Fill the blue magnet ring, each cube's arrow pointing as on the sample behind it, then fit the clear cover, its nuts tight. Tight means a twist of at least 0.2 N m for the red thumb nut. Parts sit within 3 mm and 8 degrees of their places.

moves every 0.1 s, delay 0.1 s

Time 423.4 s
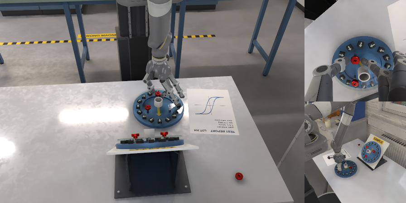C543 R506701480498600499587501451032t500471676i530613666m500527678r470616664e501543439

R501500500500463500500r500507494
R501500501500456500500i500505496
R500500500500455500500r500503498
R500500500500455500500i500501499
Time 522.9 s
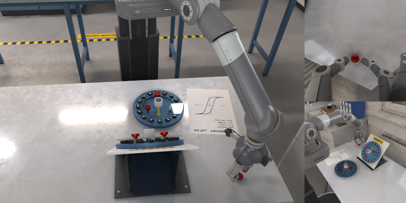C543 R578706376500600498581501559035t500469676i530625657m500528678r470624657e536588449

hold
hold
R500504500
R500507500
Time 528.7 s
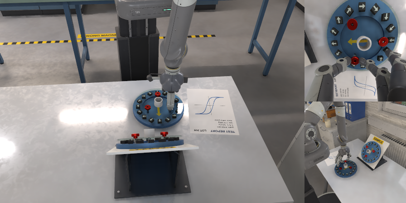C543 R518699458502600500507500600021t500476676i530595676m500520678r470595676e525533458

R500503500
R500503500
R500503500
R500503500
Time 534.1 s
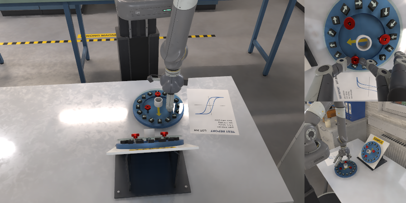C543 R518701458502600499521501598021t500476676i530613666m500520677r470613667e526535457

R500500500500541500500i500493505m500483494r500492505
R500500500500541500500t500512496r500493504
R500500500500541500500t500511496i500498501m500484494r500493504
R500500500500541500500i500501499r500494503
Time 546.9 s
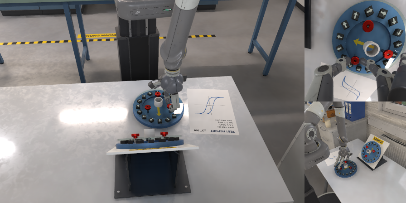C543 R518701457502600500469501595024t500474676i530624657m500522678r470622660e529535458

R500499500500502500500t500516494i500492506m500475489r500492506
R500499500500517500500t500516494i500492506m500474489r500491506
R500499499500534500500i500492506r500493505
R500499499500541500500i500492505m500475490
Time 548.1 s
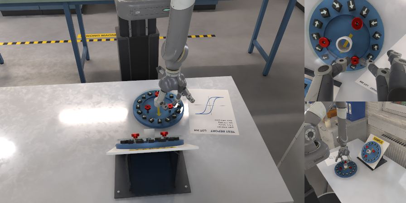C543 R518701458500600498588501547020t500476675i530599675m500520677r470603673e521535454

R500500500500508500500e497500499
hold
Rt500512496i500499500m500481493
Rt500509497m500486495
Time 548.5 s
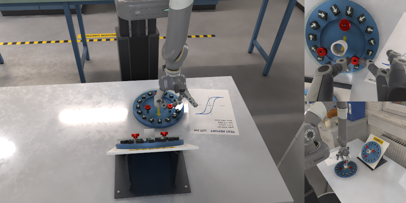C543 R519701459499600498596501526020t500476675i530598675m500520677r470608671e519535453

Rt500503499m500495498
Rt500499500i500501500m500501500
Rt500498500m500502500
Rt500497500m500503500
Rt500497500
R500500500t500497500m500502500
Ri500509495m500503500r500506496
R500500500500497500500i500515491r500507495
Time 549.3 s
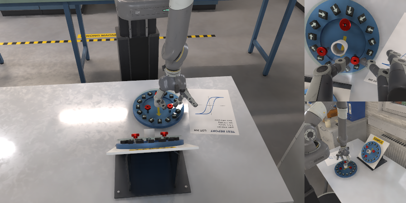C543 R519701458499600498596501527028t500472675i530598675m500524677r470608671e519535453

R500500500500482500500i500519487
R500500500500466500500i500517488m500502500r500511491
R500500500500459500500i500512490
R500500500500458500500i500508494r500509493
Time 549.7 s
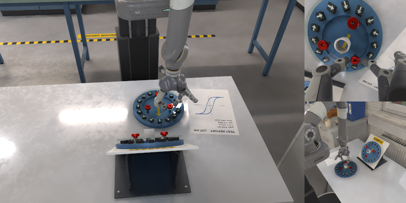C543 R518701458500600498585501552032t500471676i530616664m500526678r470614666e521535454

R499500500500458500500r500509492
R500500500500459500500r500505496
R500500500500459500500i500501499r500503497
R500500500499459500500r500501499
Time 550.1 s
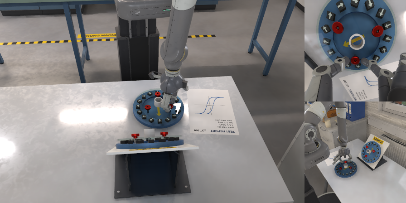C543 R518701458501600499537501593033t500471675i530624657m500527678r470623658e524535456

R500500500499459500500r500501499e512501506
R500500501500462500500
R500500500500477500500
R500500500500493500500
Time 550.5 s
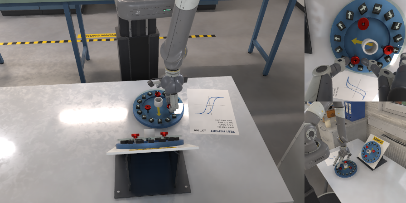C543 R519701457502600500475501597033t500471675i530625657m500527678r470624657e529535458

hold
hold
Rt500503500m500497500
Rt500504500m500496500
hold
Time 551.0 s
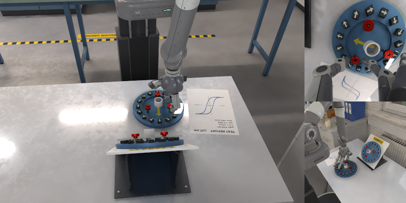C543 R519701457502600500469501595031t500472675i530625657m500526678r470624657e530535458

Rt500504500m500496500
Rt500499500m500501500
Rt500506498i500497502m500491497r500498502
Rt500514495i500493506m500478492r500493506
Rt500523491i500493506m500467485
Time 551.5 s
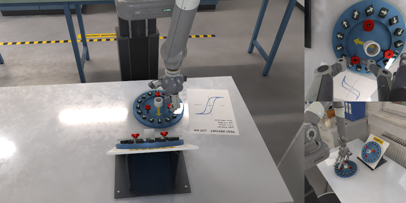C543 R519701457502600500469501595025t500475675i530624657m500523677r470624657e530535458

R500500500500503500500t500522491i500492506m500468485r500492506
R500500499500518500500t500522491i500492506m500469486r500492506
R500499499500534500500t500520492i500492506m500472487r500492506
R499499499500541500500t500518493i500492505m500473489r500492505
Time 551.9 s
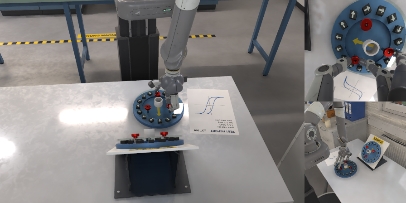C543 R519701457502600499480501598020t500477675i530615665m500520676r470615665e529535458

R500499500500542500500i500492505m500474489r500492505
R500499500500542500500t500516494i500492505m500475490r500492505
R500499500500541500500i500492505m500476490r500492505
R500499500500541500500t500515495i500492504m500477491
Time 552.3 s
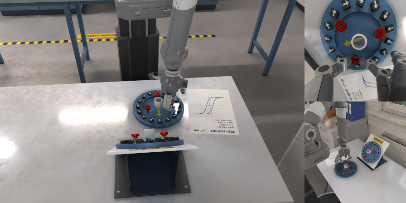C543 R518701458501600498543501590020t500477675i530605671m500520677r470606671e524535456

R500499501500541500500m500478491
R500499501500541500500t500514495i500496502
R499499501500538500500i500496502m500480492
R499499501500523500500t500514495i500497501
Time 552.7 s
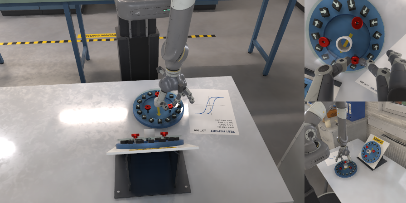C543 R519701458500600498589501547020t500476675i530598675m500520677r470600675e521535454

R500499501500508500500m500481493
hold
Rt500513495m500482493
Rt500510497m500486495
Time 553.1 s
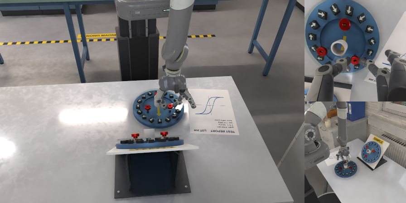C543 R519701458499600498597501526021t500476675i530594676m500520677r470600675e520535454

Rt500503499m500495499
Rt500499500m500501500
Rt500498500m500502500
Rt500497500m500503500
Rt500497500m500503500
hold
Ri500509496m500502500r500507496
R499500500500497500500t500499500i500519490m500502500r500514491
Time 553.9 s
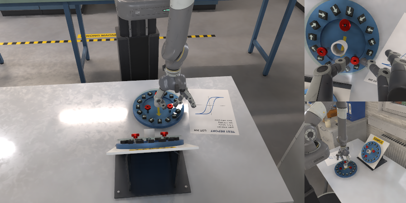C543 R519701459499600498596501527029t500472676i530594676m500524678r470600675e520535454

R500500500500482500500t500499500i500520489m500502500r500514491
R501500500500466500500i500517488r500513491e504500501
R501500500500459500500i500512490r500513490e505500502
R500500500500458500500i500509492r500510492
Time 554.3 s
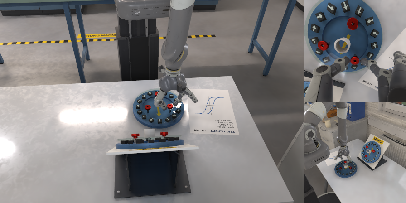C543 R519701458500600498586501552032t500471676i530615665m500526678r470614666e521535454

R500500500500458500500
R500500500500459500500i500504497r500503497
R500500500500459500500
R499500500500459500500
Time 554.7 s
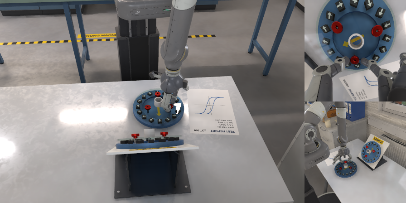C543 R519701458501600499537501593032t500471676i530624657m500527678r470624658e524535456

R499500500500459500500m500501500r500503497
R499500500500462500500
R500500501500476500500r500505496
hold
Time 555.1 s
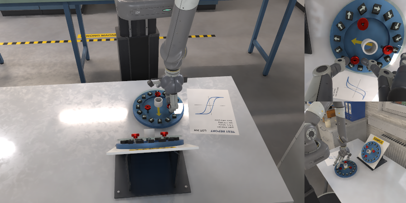C543 R519701457502600500475501597033t500471676i530625657m500527678r470621660e529535458

Rr500503497
hold
Rt500504500m500497500
Rt500505500m500496500
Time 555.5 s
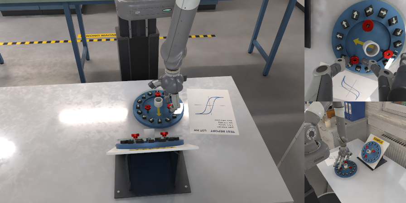C543 R519701458502600500469501595033t500471676i530625657m500527678r470625657e530535458

Rt500505500
Rt500500499m500496500
Rt500501499m500499500r500499501
Rt500507498i500497503m500492498r500497503
Rt500515496i500493506m500481493r500493506
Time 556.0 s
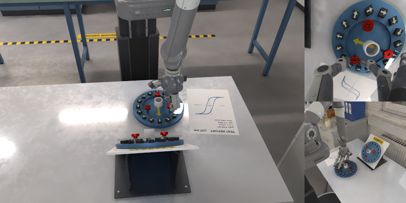C543 R519701457502600500469501595026t500473676i530625657m500523678r470625656e530535458

Rt500523491i500493506m500470486r500493506
R500499500500503500500t500521492i500492506m500473487r500492506
R500499500500518500500i500492506m500474489r500492506
R500499500500534500500t500518493i500492506m500476490r500492506
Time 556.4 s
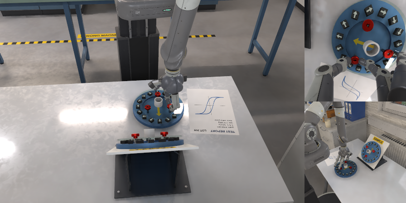C543 R519701457502600500471501596020t500476675i530618663m500520677r470618663e530535458

R499499500500540500500t500517494i500492505m500478491r500492505
R499499501500542500500t500516494i500492505m500479491r500492505
R499499501500542500500t500515495i500492505m500480492r500492505
R499500500500542500500i500492505r500492505
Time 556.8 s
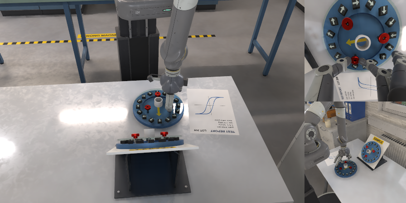C543 R518701458502600499527501596020t500476675i530608670m500520677r470608670e526535456

R500500500500542500500i500492504m500481493r500492504e489499495
R500499501500541500500t500514495i500495502m500482493e489499495
R500500501500541500500i500497501e490500495
R500500501500539500500i500496502m500483493r500496502
